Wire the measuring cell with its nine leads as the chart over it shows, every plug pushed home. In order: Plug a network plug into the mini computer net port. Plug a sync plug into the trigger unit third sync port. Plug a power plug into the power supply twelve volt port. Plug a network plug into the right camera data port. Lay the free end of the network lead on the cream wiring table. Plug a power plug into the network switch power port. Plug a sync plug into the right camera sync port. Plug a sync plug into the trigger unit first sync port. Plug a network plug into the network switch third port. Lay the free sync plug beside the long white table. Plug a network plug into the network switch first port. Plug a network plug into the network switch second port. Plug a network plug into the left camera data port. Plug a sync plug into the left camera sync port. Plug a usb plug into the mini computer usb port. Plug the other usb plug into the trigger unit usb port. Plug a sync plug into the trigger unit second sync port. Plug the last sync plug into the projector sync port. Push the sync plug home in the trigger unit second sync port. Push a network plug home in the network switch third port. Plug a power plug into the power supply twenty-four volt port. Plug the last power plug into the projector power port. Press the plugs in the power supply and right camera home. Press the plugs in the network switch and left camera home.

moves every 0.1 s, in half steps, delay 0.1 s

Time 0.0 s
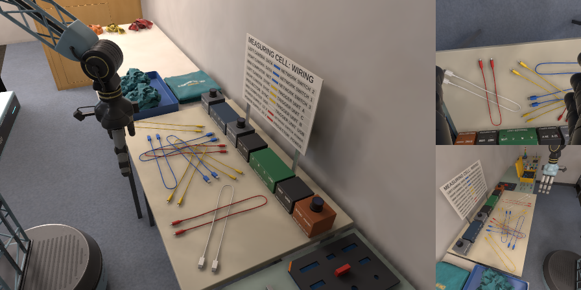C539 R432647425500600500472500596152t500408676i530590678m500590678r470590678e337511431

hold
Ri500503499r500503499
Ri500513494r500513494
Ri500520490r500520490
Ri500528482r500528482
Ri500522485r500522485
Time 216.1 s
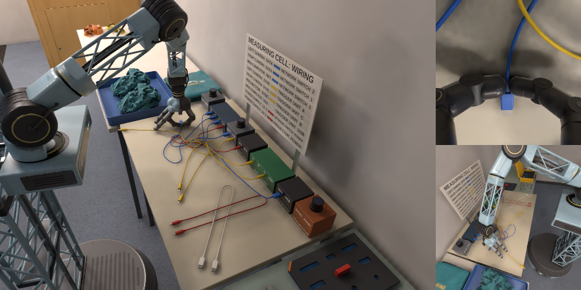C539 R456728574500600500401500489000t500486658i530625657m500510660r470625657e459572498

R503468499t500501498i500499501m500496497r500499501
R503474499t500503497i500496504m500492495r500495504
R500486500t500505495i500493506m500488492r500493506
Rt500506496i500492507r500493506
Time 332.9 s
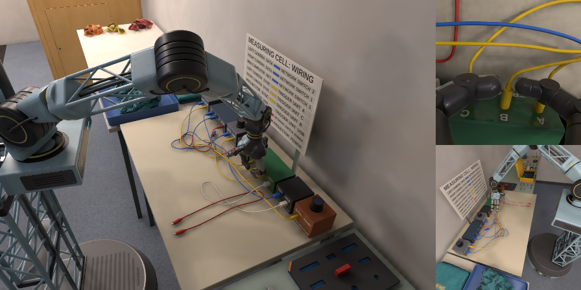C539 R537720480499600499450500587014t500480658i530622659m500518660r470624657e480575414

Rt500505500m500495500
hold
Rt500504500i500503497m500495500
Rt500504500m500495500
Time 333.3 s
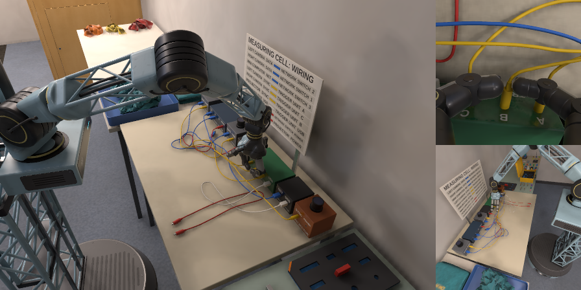C539 R537720480499600499450500587008t500483658i530622660m500514660r470624657e480575414

Rm500495500
Rt500504500m500495500
Rt500504500m500500499
Rt500499500m500499499
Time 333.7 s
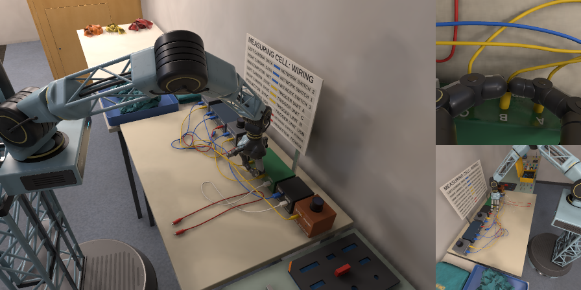C539 R537720480499600499450500587000t500487658i530621660m500510661r470624657e480575414

Rt500504497i500502498m500490495r500497502
Rt500508494i500499501m500483490r500493506
R496500499t500512492i500495504m500478486r500493506
R492500498i500493506r500492506
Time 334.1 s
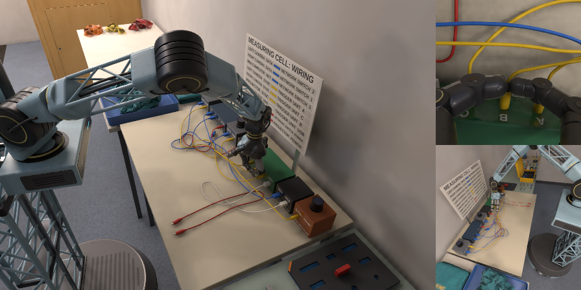C539 R537720480499600499450500587000t500487658i530620661m500510661r470622659e480575414

R489498494t500513491i500492506r500492506
R486498491i500493505r500492506
R482498490i500495504m500480486r500492505
R480498490r500492505
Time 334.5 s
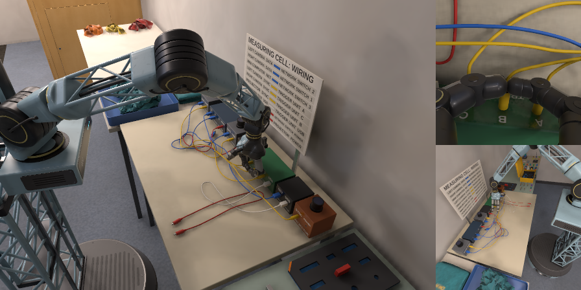C539 R536720480499600499450500587000t500487658i530610669m500508660r470612667e480574414

R482498490r500492505
R480498490r500492505
R478500489t500513492i500499500r500492504
R476500488
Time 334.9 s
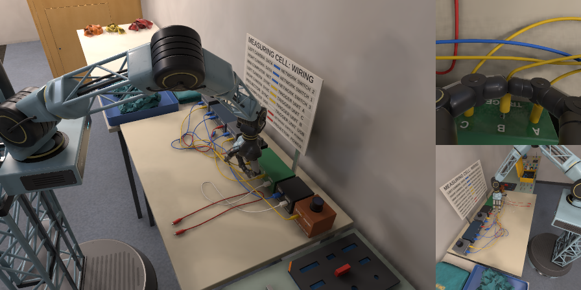C539 R532720478499600499450500587000t500488658i530608670m500508660r470603673e479572413

R484500491i500498501
Ri500494503r500497501
hold
hold
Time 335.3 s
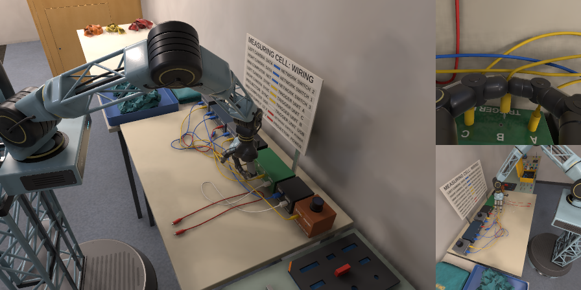C539 R528720476499600499450500587000t500488658i530606671m500508660r470597675e478570412

Ri500494503
hold
R497494501t500511493i500495503m500482488
R494486500t500510494i500496502m500483490
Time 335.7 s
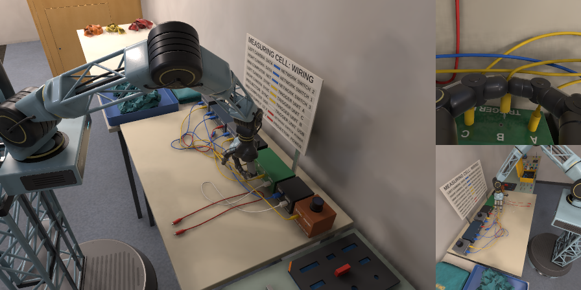C539 R528720476499600499450500587000t500488658i530599674m500508660r470595676e478570412

R485472500500504500500t500509495m500484491
R476462497500510500500i500499500m500485491
R465458497500524500500i500499500
R453464496502544501500t500509495i500499500m500486492e470448501
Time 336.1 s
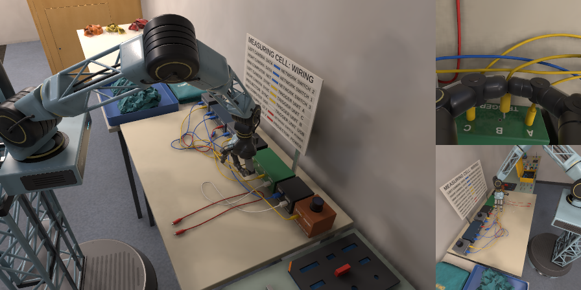C539 R526715476499600499453500588000t500487658i530595676m500508661r470595676e475565411

R443474495501564503500t500508495m500487492e468446509
R437486493503574503500
R435494494502578501500
R433498494503580499500
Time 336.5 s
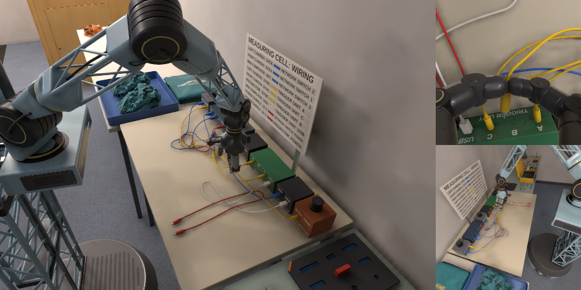C539 R515709475499600501491499600000t500488658i530594676m500508661r470595676e468553414

R433500494503580499500
R434500498502580501500
R435502507502578501500
R435504513503578499500
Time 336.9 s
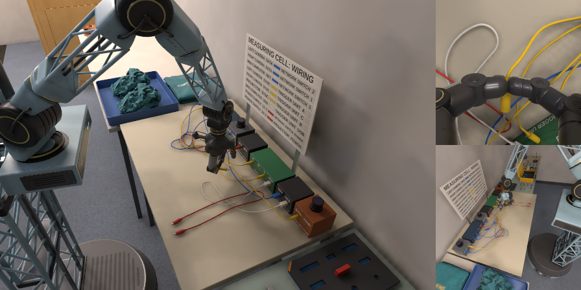C539 R501709473501600503546497589000t500488658i530594676m500508661r470595676e461542425

R438504518503576499500
R445504521501572498500
R450504524501568498500
R454506525499564497500
